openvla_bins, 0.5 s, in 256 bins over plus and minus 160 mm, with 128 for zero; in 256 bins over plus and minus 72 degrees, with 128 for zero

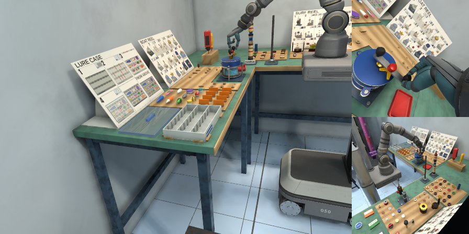R 325 -393 1405, 11 90 42, -92 -6 38, 7, tips 13 25 104, 13 51 106, 5 37 55. Base. Camera 1223, -11 -90 -42

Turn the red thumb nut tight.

127 128 128 128 128 128 34 127 120 130 127 136 130 128 128 128 128 128 128
